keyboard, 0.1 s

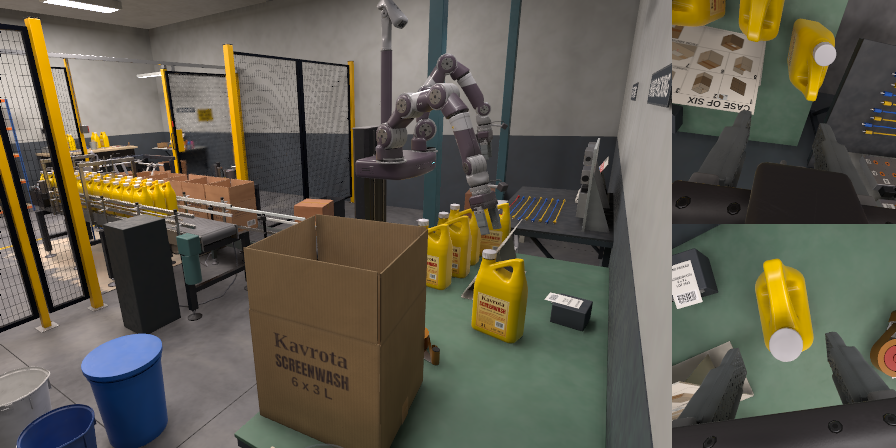R 519 421 1298, 23 94 -25, -73 0 -68, 75. L 730 259 1945, 15 99 -3, 54 -6 84, 60. Base. Camera 806, -1 29 96, 100 3 0

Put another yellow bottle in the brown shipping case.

R> d1 f16
